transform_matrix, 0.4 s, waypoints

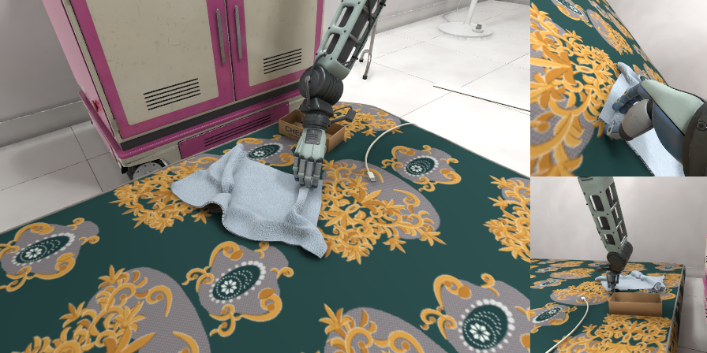R -33 -662 17, -10 -9 -99, -76 -63 14, 28, tips 13 19 105, 18 58 106, 3 62 105, -11 62 102, -23 62 92. Camera -454 -1074 507, 44 64 -64, 81 -59 -3
matrix: 0.636 -0.765 -0.104 -0.033 -0.772 -0.630 -0.089 -0.662 0.003 0.137 -0.991 0.017; gripper: 0.028; thumb: 0.013 0.019 0.105; index: 0.018 0.058 0.106; middle: 0.003 0.062 0.105; ring: -0.011 0.062 0.102; little: -0.023 0.062 0.092

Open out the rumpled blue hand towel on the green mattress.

matrix: 0.639 -0.763 -0.092 -0.031 -0.769 -0.633 -0.086 -0.662 0.007 0.126 -0.992 0.013; gripper: 0.017; thumb: 0.013 0.025 0.105; index: 0.018 0.047 0.105; middle: 0.004 0.062 0.105; ring: -0.010 0.055 0.102; little: -0.024 0.055 0.092
